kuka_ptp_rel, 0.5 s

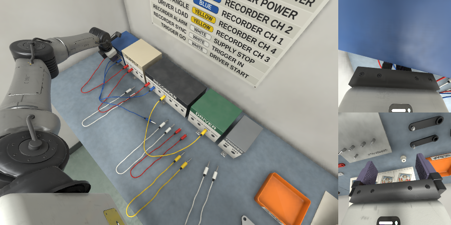R joints 8 83 -23 122 76 -81 35, 354 -446 957, 0 0 -100, 0 100 0, 94. L joints 43 78 -67 54 -91 51 -20, 400 802 879, 18 22 -96, 9 -97 -21, 12. Torso joints 380. Base. Head 50 62. Camera 201 49 1511, 30 36 -88, 77 -64 0

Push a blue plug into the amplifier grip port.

L: PTP_REL {A1 0.09, A2 -0.15, A3 0.08, A4 -0.13, A5 -0.14, A6 0.11, A7 0.02}
L: GRIP(0.0)
